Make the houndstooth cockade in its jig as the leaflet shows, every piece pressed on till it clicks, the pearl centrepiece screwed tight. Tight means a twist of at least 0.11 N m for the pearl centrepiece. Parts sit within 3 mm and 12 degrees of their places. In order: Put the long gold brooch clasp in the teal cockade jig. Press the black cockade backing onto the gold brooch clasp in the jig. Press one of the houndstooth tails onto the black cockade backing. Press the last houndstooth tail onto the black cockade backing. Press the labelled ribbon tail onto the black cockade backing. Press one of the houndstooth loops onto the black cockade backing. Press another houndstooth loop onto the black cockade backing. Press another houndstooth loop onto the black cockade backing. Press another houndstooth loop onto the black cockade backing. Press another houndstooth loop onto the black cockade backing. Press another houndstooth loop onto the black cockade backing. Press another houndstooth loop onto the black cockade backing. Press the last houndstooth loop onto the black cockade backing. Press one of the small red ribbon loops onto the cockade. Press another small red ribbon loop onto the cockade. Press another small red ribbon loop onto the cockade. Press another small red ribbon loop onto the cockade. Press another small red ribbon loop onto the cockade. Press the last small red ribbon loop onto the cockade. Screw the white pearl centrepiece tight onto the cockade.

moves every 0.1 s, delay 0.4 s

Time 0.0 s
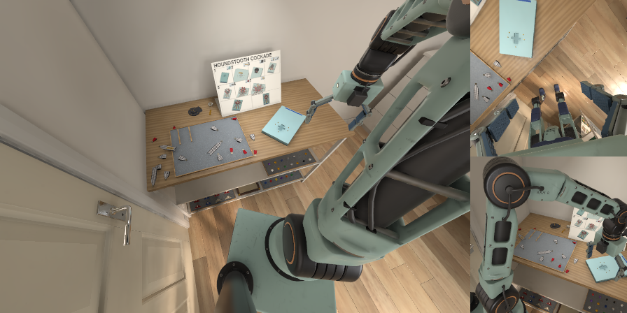C559 R585608348498600501598502479138e545501279

hold
B501502500
B503507500
B505513500
B507519500
B509525500
B511529500
B512532500
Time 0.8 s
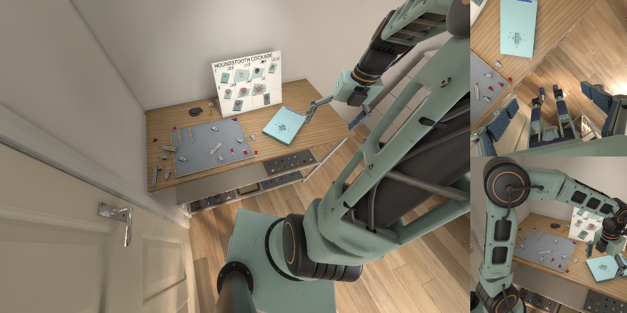C559 R585608348498600501598503479138e545501278

B513534500
B513534500
B513533500
B512530499
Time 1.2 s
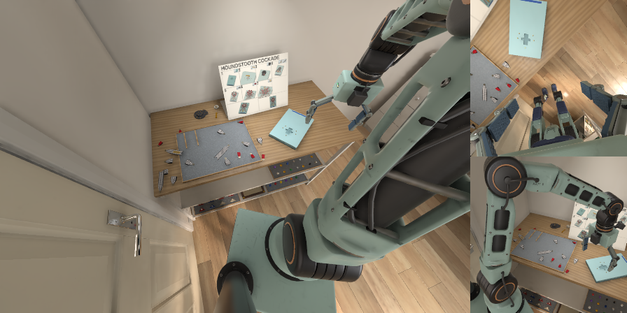C559 R585608348498600501598503479138e545501279

B510527499
B508523500
B506517500
B505511500
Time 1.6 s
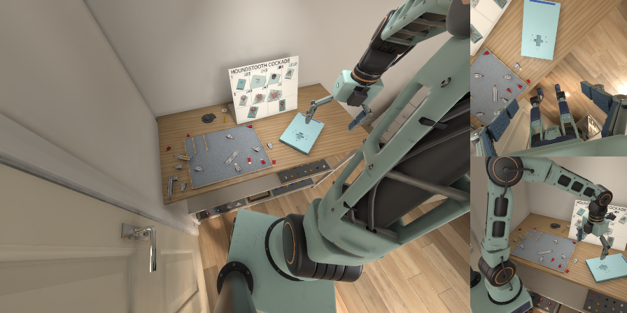C559 R585608348498600501598502479138e546501278

B502505500
hold
hold
hold
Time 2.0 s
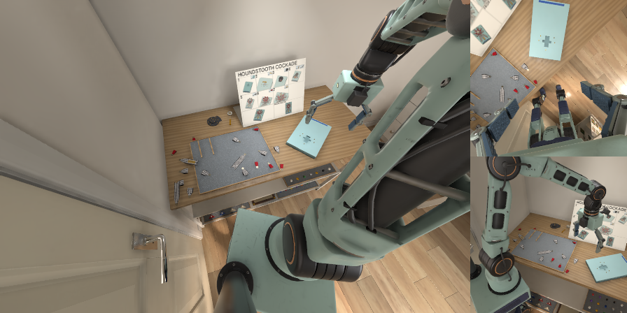C559 R585608348498600501598502479138e545501278

hold
hold
hold
R497501500500500500492
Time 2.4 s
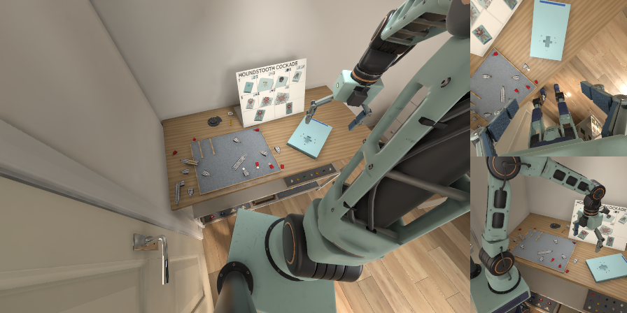C559 R585608348498600501598502479138e545501279

R491503500500500500475
R476507502501499500500
R461513503502498500469
R447521506503497500500
R438529510504497500476
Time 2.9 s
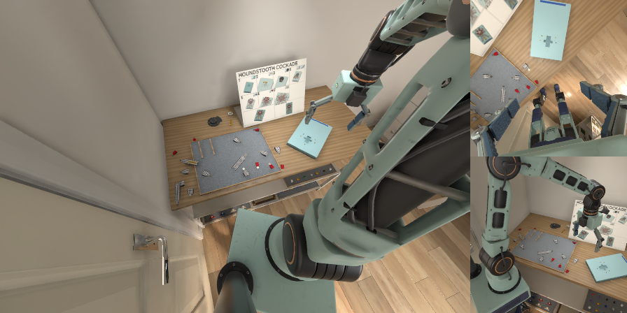C559 R584608348498600501598503479132e545501278

R437535515504496500500
R438541520504496500473
R440547525504497500500
R443550528505497501473
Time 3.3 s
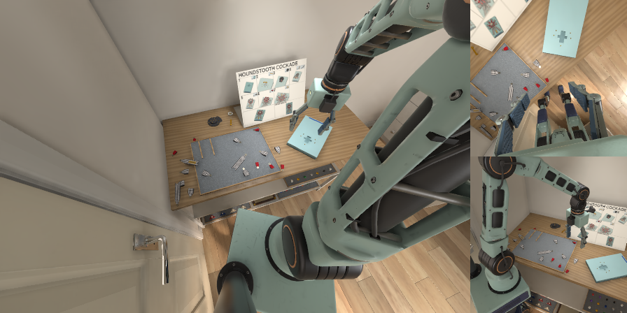C559 R565616350498600505598503482094e542500276

R446549532505496501500
R451544536505496500472
R455538541505496500500
R458531546505496501487
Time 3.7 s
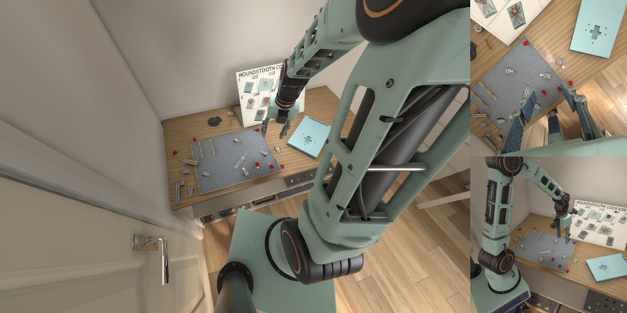C559 R538635360498599510599503488061e535504287

R462521551505496501500
R465513555506497500500
R468507559506497500500
R473505561505496500500
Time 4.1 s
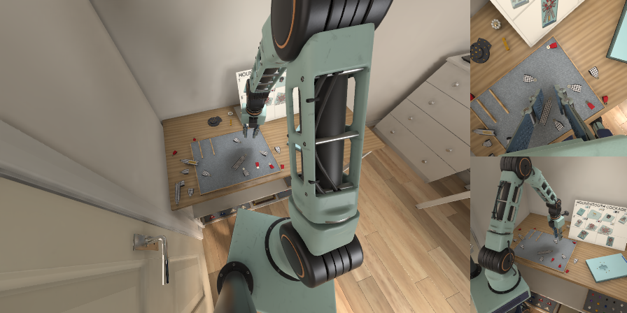C559 R517653376498599516600503494027e523516305

R479509558505496500500
R484515553504497500500
R491521538503499500500
R497524523503499500500
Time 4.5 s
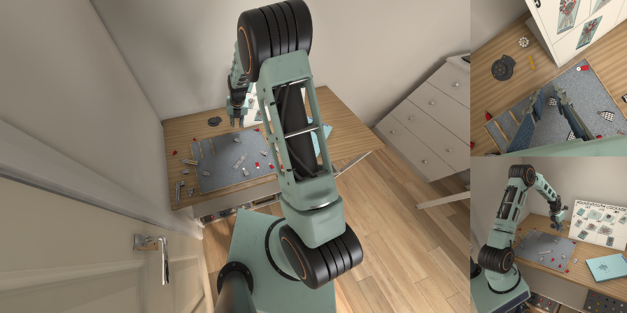C559 R501659400497598522600503499026e514530318

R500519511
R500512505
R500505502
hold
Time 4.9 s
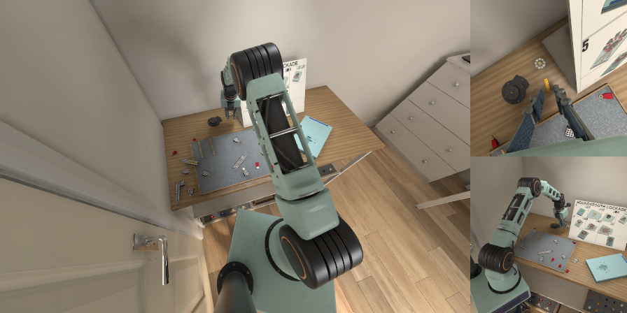C559 R495665418497597525600503502026e510548329

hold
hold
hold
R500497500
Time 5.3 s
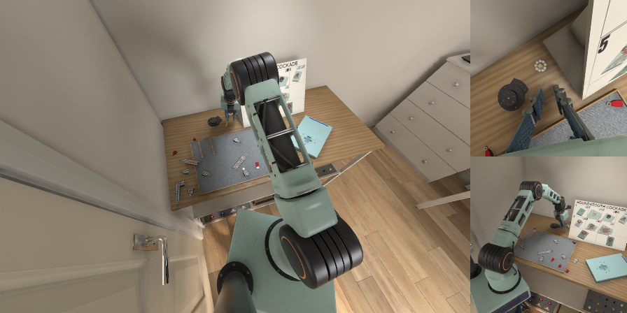C559 R495671421497596527600503503026e510554331

R500493500
R500487500
R500484500500498499500
R499487500500491497500
R498493500500483495500
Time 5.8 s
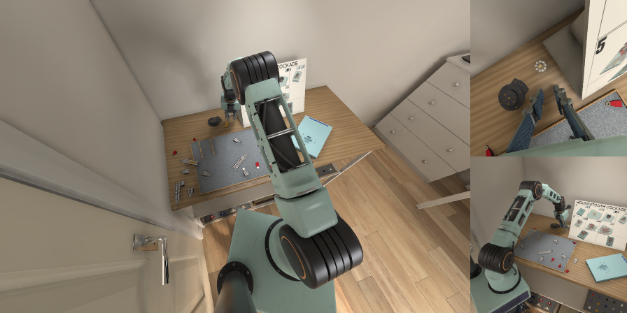C559 R495670421497596527600503503026e510553331

R498498499500472492500
R497499498500463489500e504499501
R497499498499457488500
R495500498499453487500
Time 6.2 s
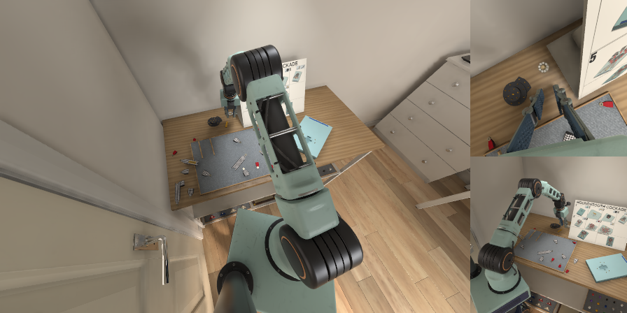C559 R494664421497596527599500513026e511550330

R496500498500453487500
R495500497500451487500
R496500498500452487500
R496500498499453487500
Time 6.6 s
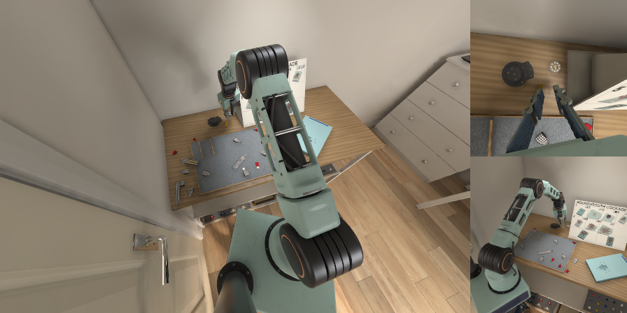C559 R493663420498597525574485565026e513549330

R496500498499452486500
R495500498499451486500
R496501498499452487500
R496501498499452487500
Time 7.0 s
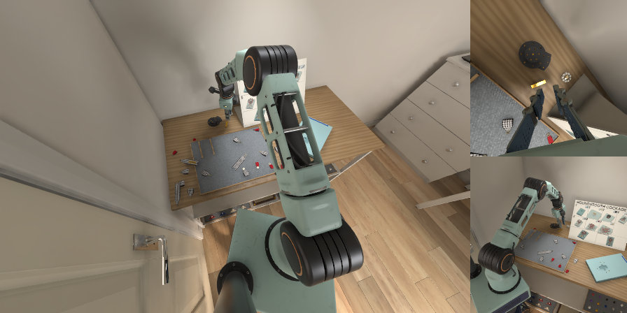C559 R490663419500597524507477597026e517549331

R496501498499453487500
R496501498499455488500
R498505498499463490500
R498510498499471492500
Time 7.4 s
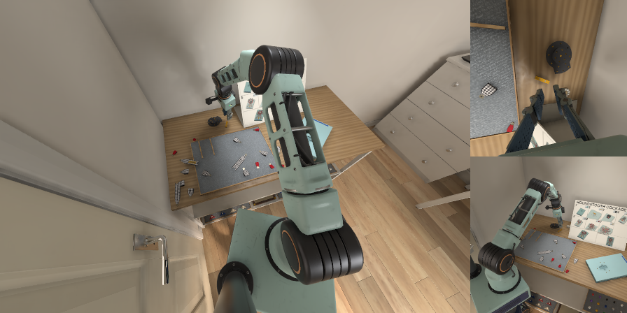C559 R488663418503597523443483580026e521550333

R499515499499482495500
R500516500500492498500
R500510501
R499505500
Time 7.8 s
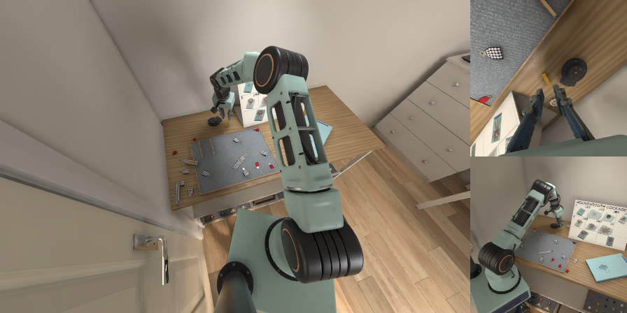C559 R486665417505597524403499523026e524552334

R499501500500500500500
R500500500
hold
hold
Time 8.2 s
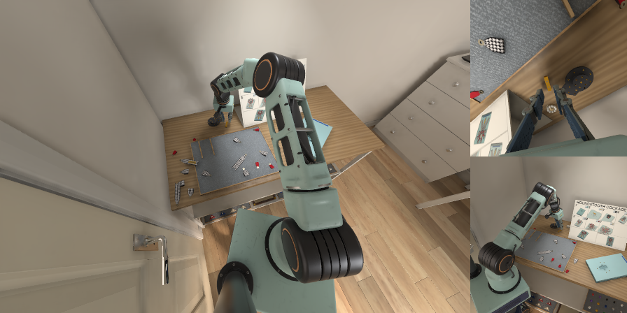C559 R486671416505597524401503511026e525556336

R500501500
R500504500
R500509501
R500513501
R500513500
R500510499
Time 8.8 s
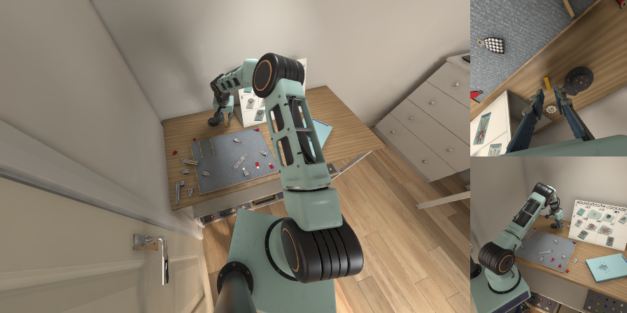C559 R486671416505597524401503511026e524556336

R500505499
hold
hold
R500500500500500500474
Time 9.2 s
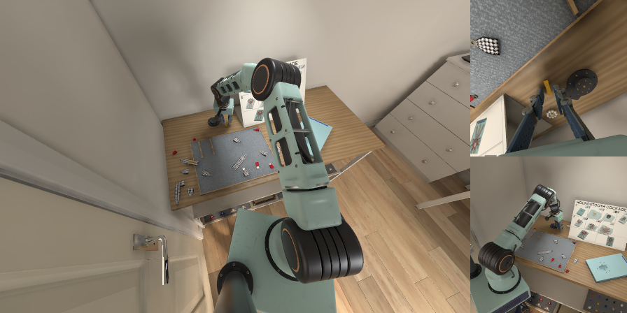C559 R486676417505597524401503511026e524559337

hold
hold
hold
hold
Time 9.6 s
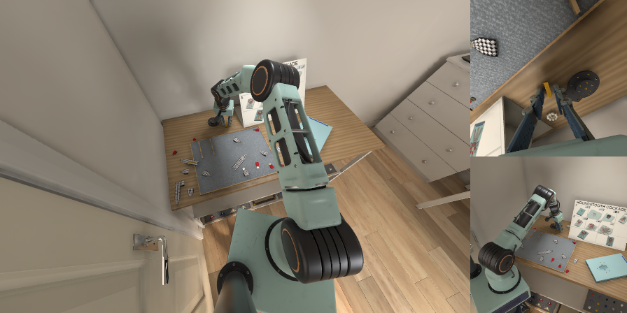C559 R486677416505597524401503511026e524560337

hold
R500499500
R500495500
R500491500
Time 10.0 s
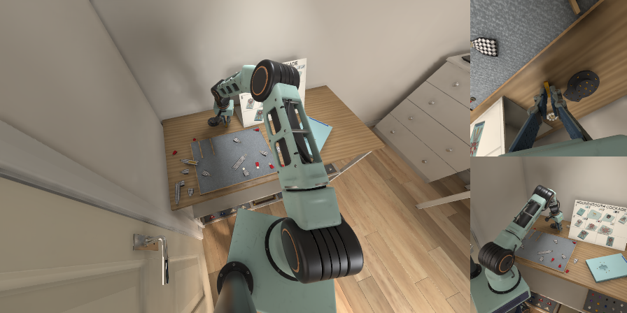C559 R486677416505597524401503511009e524560337

R500486500
R500484500
R500490500
hold
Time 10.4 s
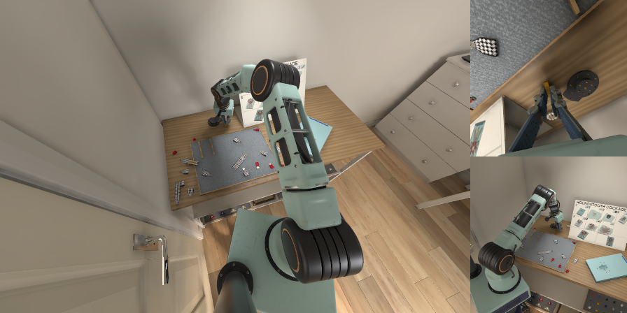C559 R486676416505597524401503511009e524559337

hold
hold
hold
R500497500
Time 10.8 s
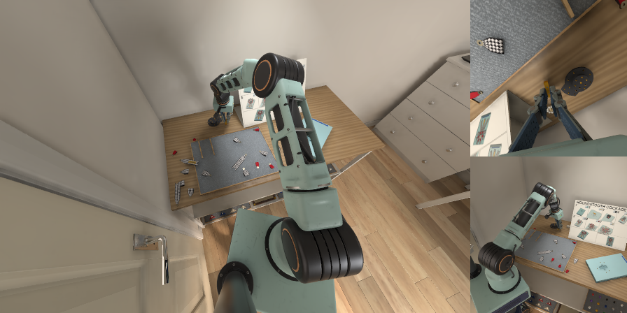C559 R486671416505597524401503511009e524556336

R500492500
R503482497500502501500
R509474493500505501500
R522470486499512502500
R537471478498519503500
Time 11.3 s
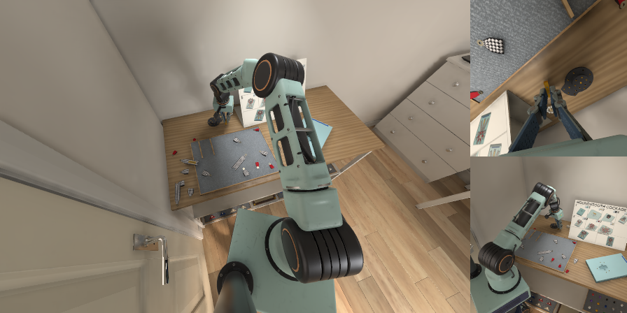C559 R486671416505597524401503511009e524556336

R552482473498525503500e518462479
R561494470498531504500
R563501471499533504500
R566501472499533503500
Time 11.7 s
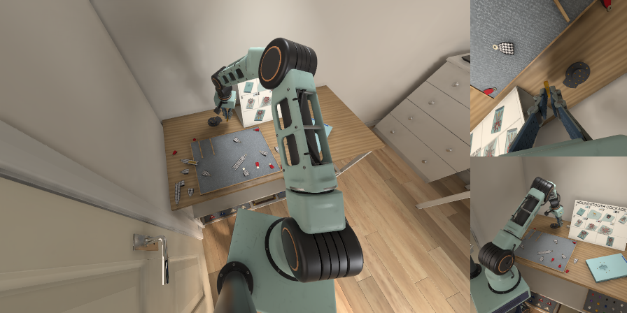C559 R490660413506597524402501520009e528546332

R565500474499533503500
R564499476500533503500
R565498479501533502500
R564498482501533502500
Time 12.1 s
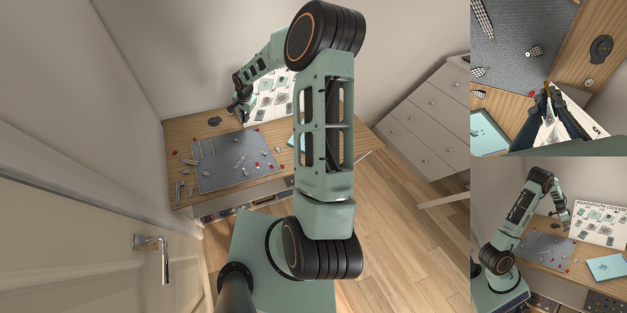C559 R512656403509597521417496555009e536531323

R564500485501534502500
R564501488502533501500
R563501491503533501500
R563502493503533500500
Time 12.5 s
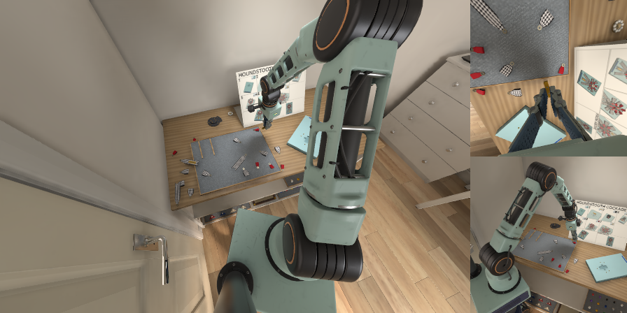C559 R544655391513598515460491591009e544524317

R561505495503532500500
R556509497503529500500
R544516499503522499500
R532524501503516499500
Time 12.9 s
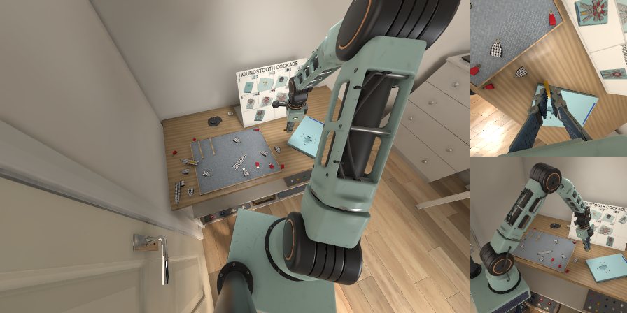C559 R573655386516598511510487599009e552524315

R516525501502508499500
R506521500501503499500
R501512500
R499505500
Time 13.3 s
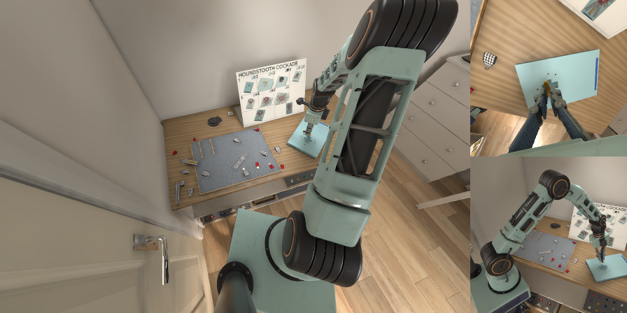C559 R595658384519598507548484586009e559530319

R499501500500500500500
hold
R500500500
hold
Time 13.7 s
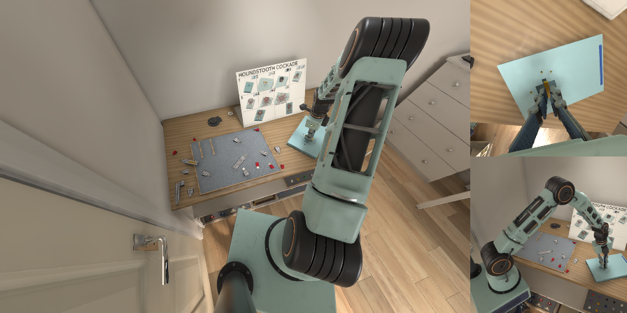C559 R602668385521597507558482580009e561536324

hold
R500501501
R500503501500501500500
R500505501
R500505501
R500504500
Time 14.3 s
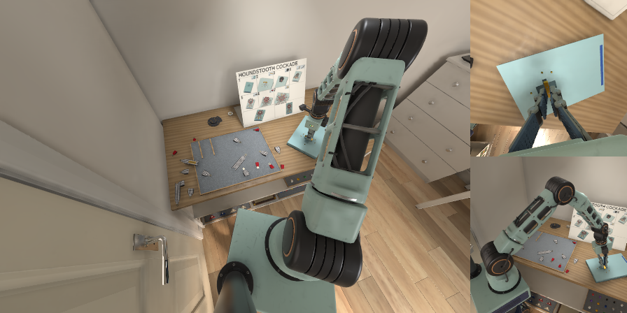C559 R602669385521597507558482580009e561536324

R501503499
R502502499
R502501499499500499500
R501502499497500496500e486505507
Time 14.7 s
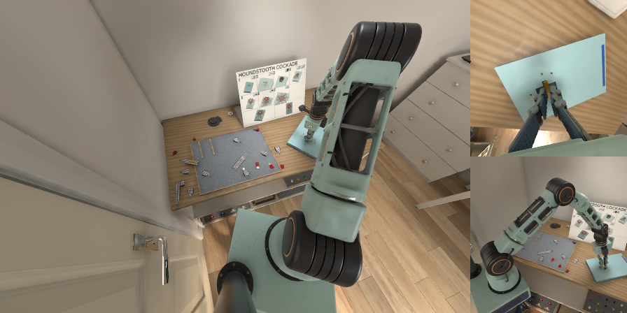C559 R602671385521597507558482579009e561538325

R500503500496501494500
R500503499495501493500
R499503499495501494500
R499502498496501497500
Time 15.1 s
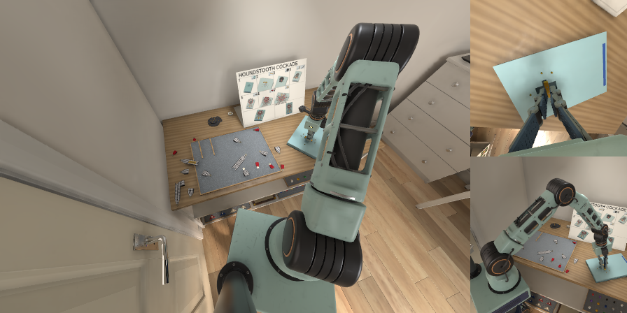C559 R602671385522597506558482579009e560538325

R499501498497500501500
R500501499496500505500
R501502500493500507500
R502502502491500508500
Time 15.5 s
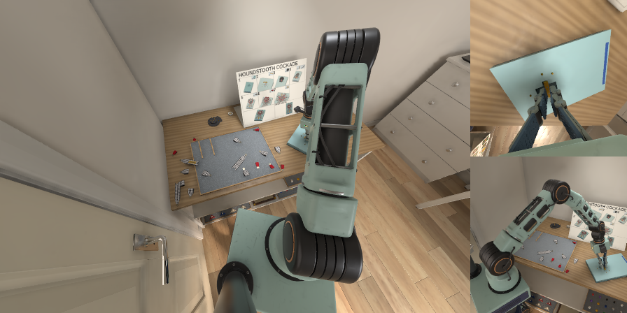C559 R602672385531595500557481580009e551542330

R502502502490500507500
R501503502494500504500
R501503501
R500502501
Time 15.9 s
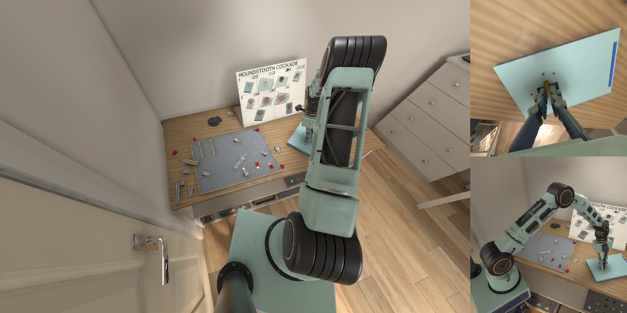C559 R602672385524597490559493581009e556544330

hold
hold
R500501500500500500515
R500501500500500500508
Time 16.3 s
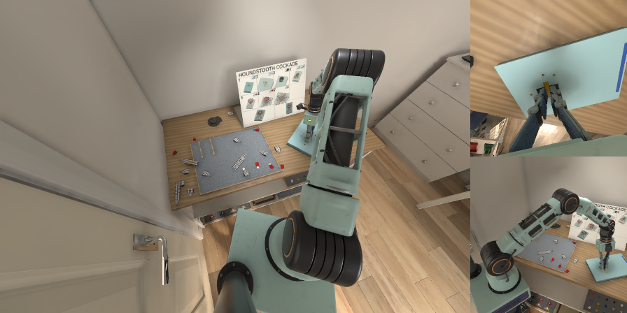C559 R602673386519597483559503581009e562551332

hold
hold
hold
hold
R500497500
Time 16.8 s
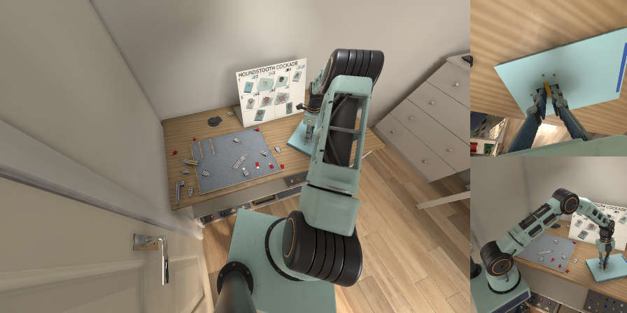C559 R602674386519597483559503581017e561551332

R500492500500500500505
R498483500
R494476498501500500517
R483474495502502501500
R471477491503504502521
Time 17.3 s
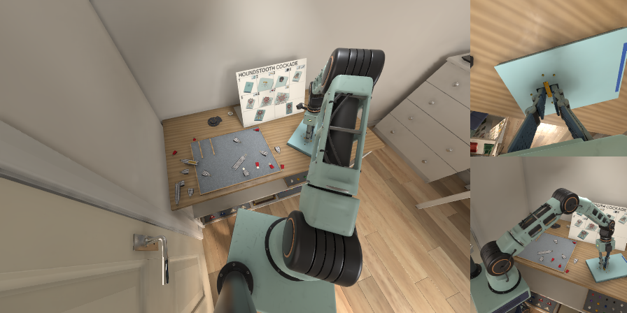C559 R602673386519597483559503581017e561550332

R457487491504506502500
R447495491505507502515
R440499493505508503500
R439500495505509503500
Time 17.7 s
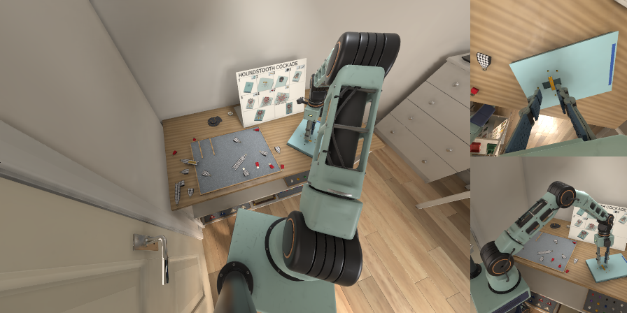C559 R597663384518597485560501580037e559542328

R439501499505509504500e470489494
R438501502506508504500e470492495
R438500505506508504500
R436499508505508504500
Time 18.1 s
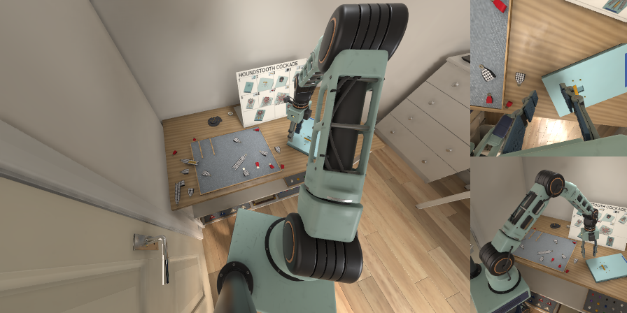C559 R574660381513599492569497573056e549532323

R436499513505508504500
R437500517505509504500
R439500521505509505500
R438500525505508505500
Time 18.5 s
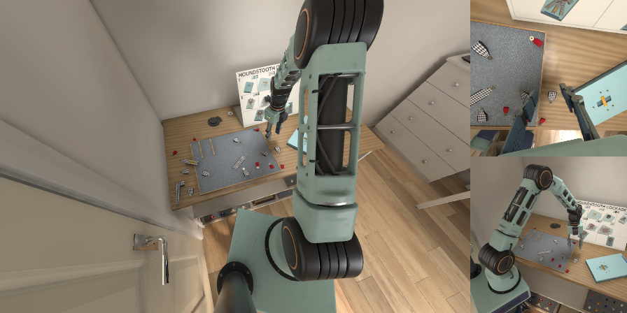C559 R546661382508600499578495563056e536528320

R439500529505508505500
R438501533505508505500
R439501537505508505500
R439502541506508505500
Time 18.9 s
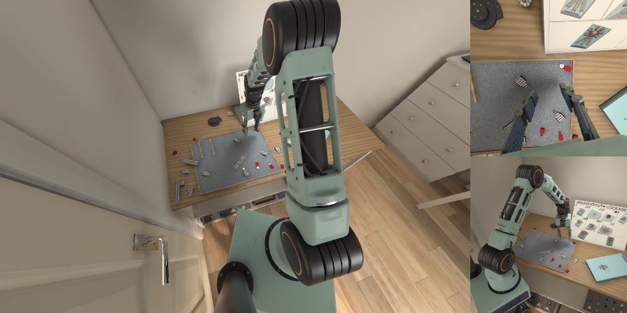C559 R518660390502600506586495551056e524530320

R442503542505507505500
R447505541505507505500
R460512534504505504500
R473519524503503503500
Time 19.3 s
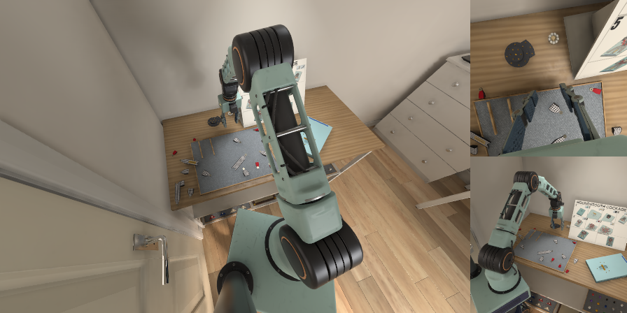C559 R494660403497599512591498541056e512540324

R487519513
R497515505502501501500
R501508501
R501504500
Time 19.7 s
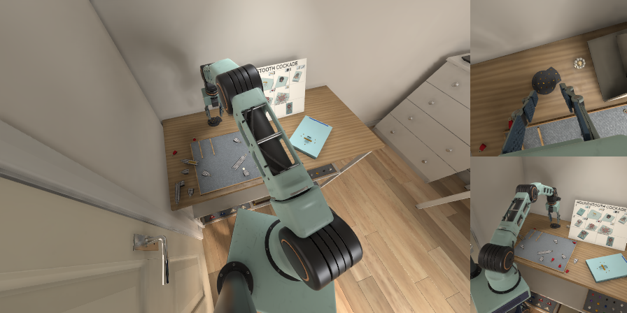C559 R470664420493598518595501531056e502559330

hold
hold
hold
hold
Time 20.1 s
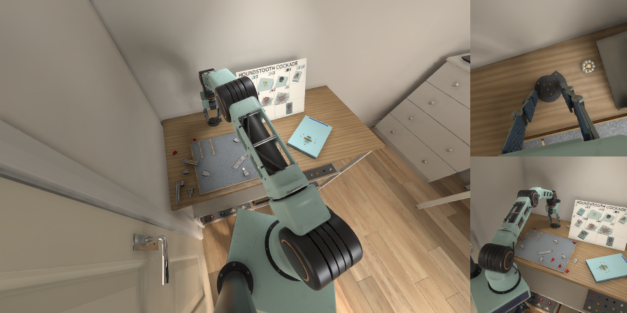C559 R468670422492598520596502529056e501568332

R500501500
R499503500
R499507500
R499511500
R499512500
R500510500
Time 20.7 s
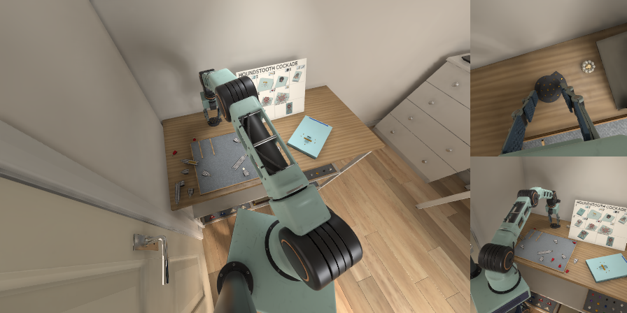C559 R468670422492598520595502530056e501567332

R500505500
hold
hold
R500501499500499500460
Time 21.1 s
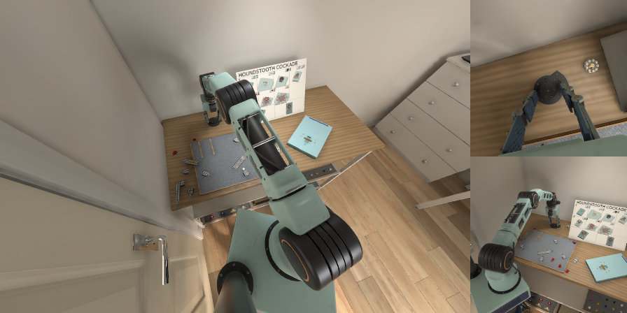C559 R467674422492598520595502530056e500571332

R500500500500499500460
R500500500500500500460
R500500500500500500460
R500501499500500500490
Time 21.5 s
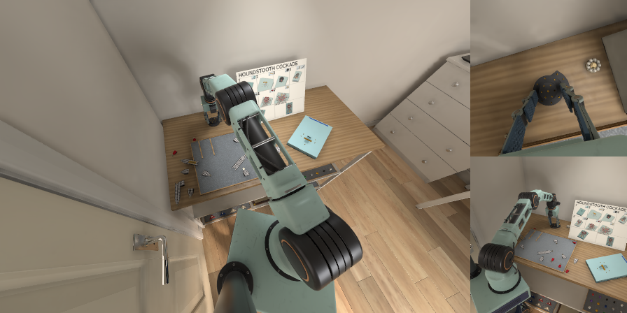C559 R467675422492598520595502530056e500571333

R500501500500500500490
R500498500499500500490
R500494500
R500488500
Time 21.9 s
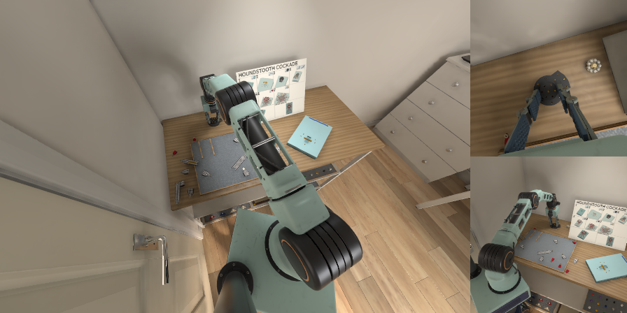C559 R467675422491598520595502530041e500571333

R500484500
R500486500
hold
R500498500
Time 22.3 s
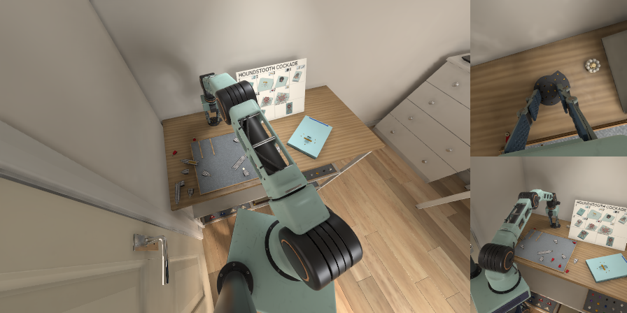C559 R467674422491598519595502530041e501571333

hold
hold
hold
R501497499
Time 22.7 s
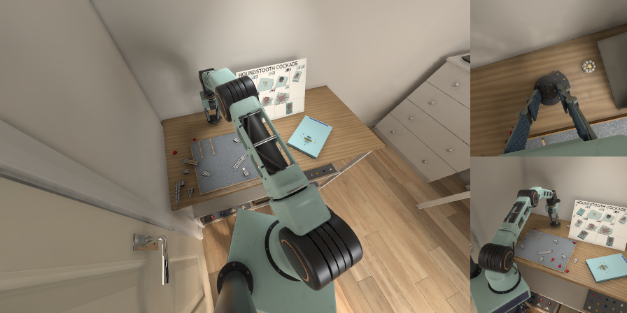C559 R467669422491598519595502530041e501567332

R505493496
R514485488
R524480480500499500500
R539481469500498500500
R551488460499497500500e524446481
